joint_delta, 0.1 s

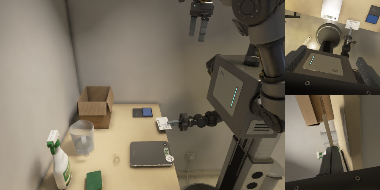R joints -44 0 -13 127 5 5 81, 336 -181 940, 100 8 -4, -4 0 -100, 0. L joints 153 0 -114 74 79 115 -38, 316 -6 1513, 0 0 -100, 0 -100 0, 110. Torso joints 824. Camera 574 720 1623, -6 -88 -47, -100 5 3

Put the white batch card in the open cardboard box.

R499500499507500495499505 L500500500499499500499500
